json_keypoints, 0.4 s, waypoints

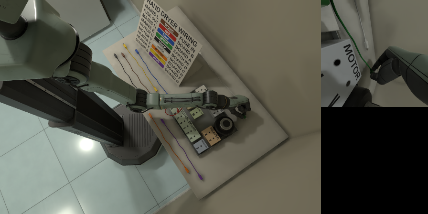R 749 -66 921, 46 -55 -70, 77 64 0, 0, tips 17 45 148, 23 69 150, 8 54 77, -14 50 69. Base. Camera 396 -329 2045, -7 28 -96, 100 -3 -8
{"arm": {"points": [694.3, 0.1, 1005.1, 741.3, -72.6, 921.4, 756.8, -59.8, 921.4], "thumb": [16.7, 45.5, 147.5], "index": [22.5, 68.7, 150.3], "middle": [8.0, 53.6, 76.9], "ring": [-13.6, 50.4, 68.7]}, "base": [0.0, 0.0, 0.000]}

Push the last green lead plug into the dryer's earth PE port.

{"arm": {"points": [679.4, -10.1, 1090.5, 710.3, -67.5, 989.2, 726.6, -55.9, 989.6], "thumb": [25.3, 73.8, 136.1], "index": [27.0, 40.0, 137.2], "middle": [8.0, 54.0, 76.2], "ring": [-13.6, 50.7, 67.7]}}
